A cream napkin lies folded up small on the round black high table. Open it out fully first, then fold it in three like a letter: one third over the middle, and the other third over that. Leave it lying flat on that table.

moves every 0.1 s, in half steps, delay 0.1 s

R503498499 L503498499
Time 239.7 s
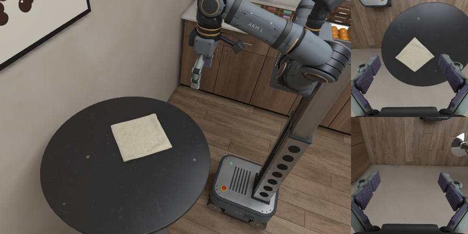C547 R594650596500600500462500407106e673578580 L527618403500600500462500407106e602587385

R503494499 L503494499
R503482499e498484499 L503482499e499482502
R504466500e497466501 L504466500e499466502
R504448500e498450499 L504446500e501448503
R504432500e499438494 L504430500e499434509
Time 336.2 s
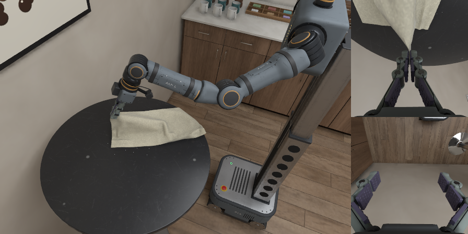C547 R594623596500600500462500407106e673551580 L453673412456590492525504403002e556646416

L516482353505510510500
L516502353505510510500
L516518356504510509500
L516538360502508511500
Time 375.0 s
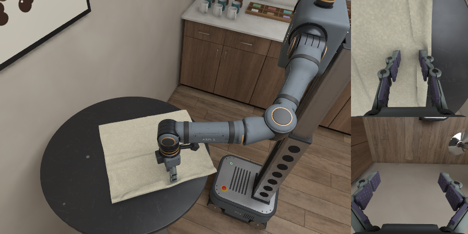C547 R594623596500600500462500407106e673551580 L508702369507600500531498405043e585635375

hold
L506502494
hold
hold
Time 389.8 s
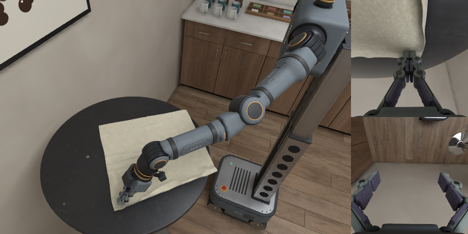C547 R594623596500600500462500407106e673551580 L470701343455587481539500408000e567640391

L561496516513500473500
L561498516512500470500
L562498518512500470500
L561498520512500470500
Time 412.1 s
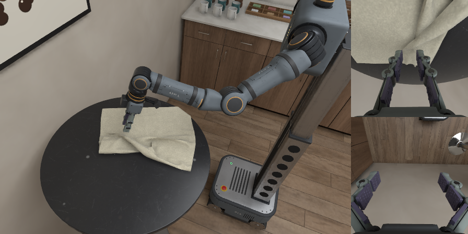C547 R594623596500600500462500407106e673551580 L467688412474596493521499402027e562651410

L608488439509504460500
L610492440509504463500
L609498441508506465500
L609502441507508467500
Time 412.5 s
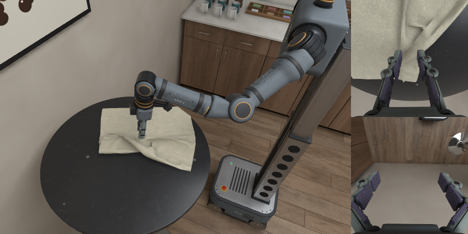C547 R594623596500600500462500407106e673551580 L482686403493600498519499402030e567649399

L609506441505508470500
L610508442504510472500
L610510442506510473500
L610512442504512472500
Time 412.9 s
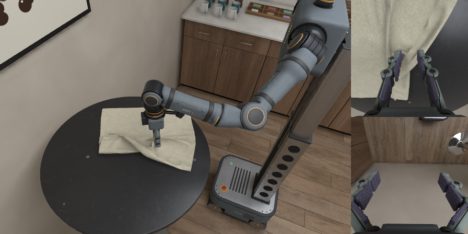C547 R594623596500600500462500407106e673551580 L496687396506600500515500401030e572647391

L612512441503512473500
L606512446502512475500
L580506461503508481500
L550502477
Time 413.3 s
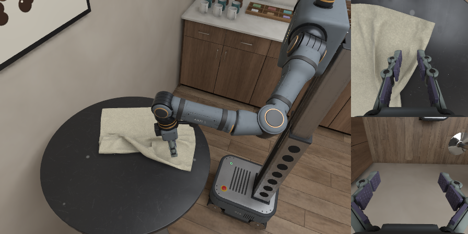C547 R594623596500600500462500407106e673551580 L513690386520598501507499400030e584635375

hold
hold
hold
hold
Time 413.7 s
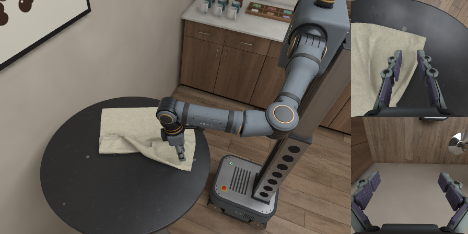C547 R594623596500600500462500407106e673551580 L517691384524597502506500400030e584632374

L521512490499514494507
L533528481499528487512
L545542474499540483500
L545548474499540483500
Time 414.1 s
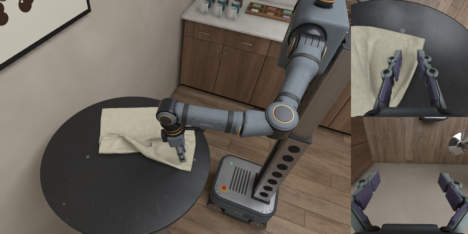C547 R594623596500600500462500407106e673551580 L519692383526596500501500400031e585633374

L533546481499532487500
L522540488498520492494
L513528494
L506514494498504499487
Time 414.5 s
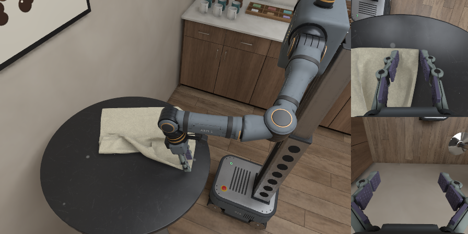C547 R594623596500600500462500407106e673551580 L524700379534594494483500401042e586639376

L503504495
L503498492499500502490
L503498492500500500490
L501498491500500500490
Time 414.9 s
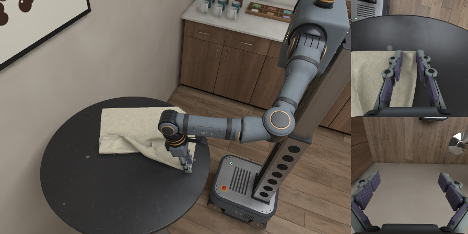C547 R594623596500600500462500407106e673551580 L524701379534594494482500402024e586639376

L501498491
hold
L503498495
hold
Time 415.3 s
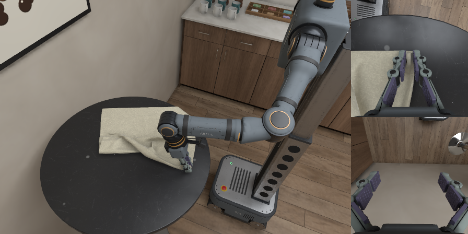C547 R594623596500600500462500407106e673551580 L524702377534594494482500402014e586639376

hold
hold
L504498498500500500493
L503498495500500500493
L503498492500500500493
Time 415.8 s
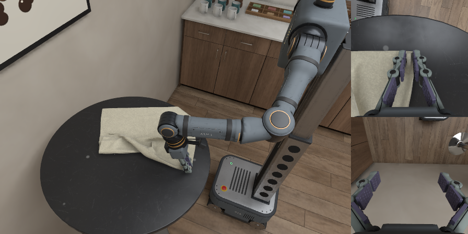C547 R594623596500600500462500407106e673551580 L524702377534594494482500402014e586639376

L503500492
hold
hold
hold
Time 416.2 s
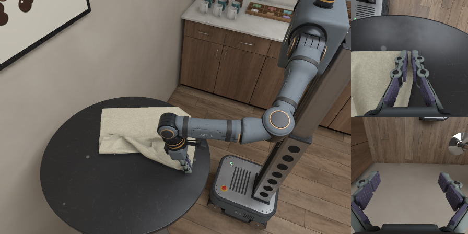C547 R594623596500600500462500407106e673551580 L524702376534594494482500402007e585639376

hold
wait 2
L505482510513492499500
L509468520524484496500
L512456526534476495500
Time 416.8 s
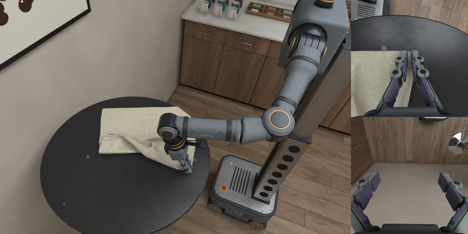C547 R594623596500600500462500407106e673551580 L524700377535594499485504401007e585638376

L512454529539474494500
L511456528544474495500
L509460527544474495500
L508464524545476496500
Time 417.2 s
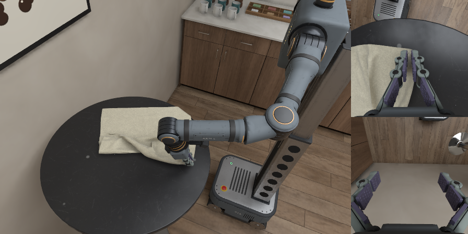C547 R594623596500600500462500407106e673551580 L525695380536591519496522403007e585633374

L508468524545476496500
L509468527544476495500
L508466531540476493500
L511460543523480491500
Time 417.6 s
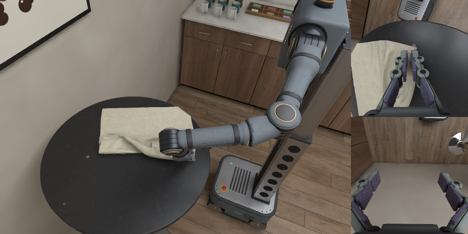C547 R594623596500600500462500407106e673551580 L526691384534583544509544411007e585631373

L513460554503486488500
L514466559483496486500
L515476562468502487500
L516488565459506490500
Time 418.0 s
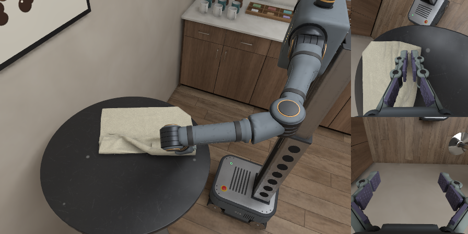C547 R594623596500600500462500407106e673551580 L527685392537581546518543411007e586625371

L518500568458506492500
L521518575463502495500
L523532579473496497500
L522544576484492499500
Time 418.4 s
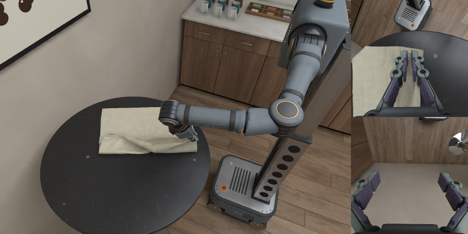C547 R594623596500600500462500407106e673551579 L529686401541586530517525405007e586628372

L522548569493492500500
L516538549
L511522528500496500500
L506508513
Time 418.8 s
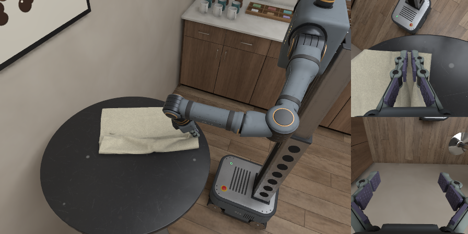C547 R594623596500600500462500407106e673551580 L532693411540588526521519404007e587637374

hold
hold
hold
L504510517493502507500
L503522533486506515500
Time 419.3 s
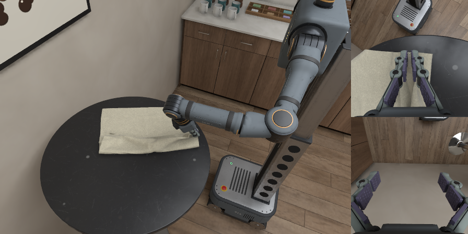C547 R594623596500600500462500407106e673551580 L532694412540588527521520404007e587637375

L504534550478508519500
L502536556473510520500
L501526543
L502514527486504510500
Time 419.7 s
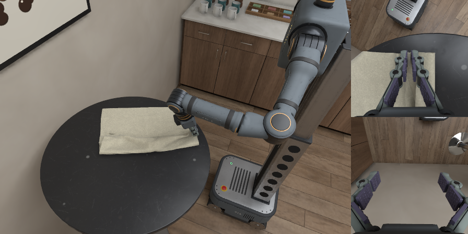C547 R594623596500600500462500407106e673551580 L532698418534592518517513402007e588643377

hold
hold
hold
L503498499
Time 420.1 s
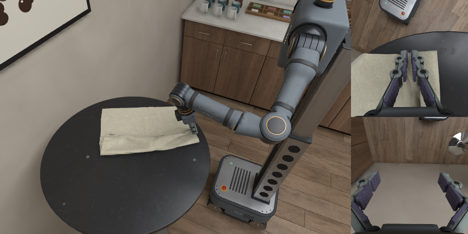C547 R594623596500600500462500407106e673551580 L531700421531595511515507401007e588649380

hold
L502496501500500500510
L502496504
L501494506500500500527
